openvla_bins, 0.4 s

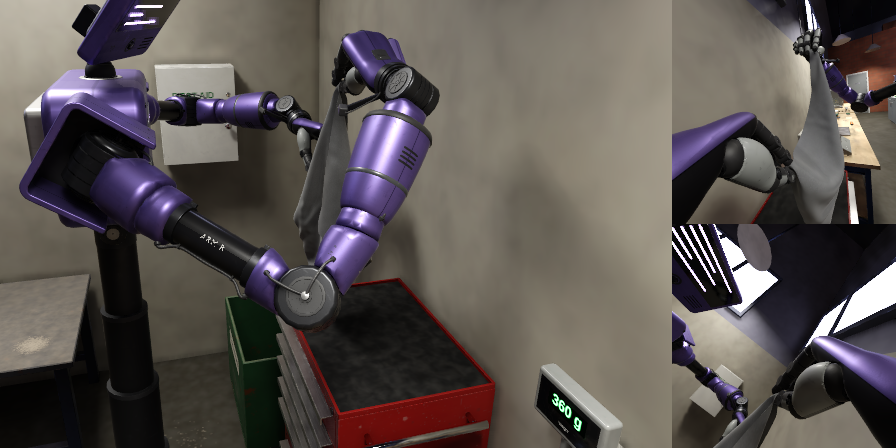R 18 -357 1444, -28 16 95, -19 -98 11, 0, tips 25 76 216, 39 92 221, 7 88 218, -22 88 213, -48 92 191. L -65 -166 1888, 1 95 -30, -78 20 59, 0, tips 26 -74 218, 38 -96 221, 7 -87 219, -22 -88 213, -48 -92 191. Camera 1049, 1 -93 -36

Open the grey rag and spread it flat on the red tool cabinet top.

161 158 110 119 177 146 0 128 128 128 128 128 128 128 128 128 128 128 128 128 128 128 142 94 136 139 104 97 0 128 128 128 128 128 128 128 128 128 128 128 128 128 128 128
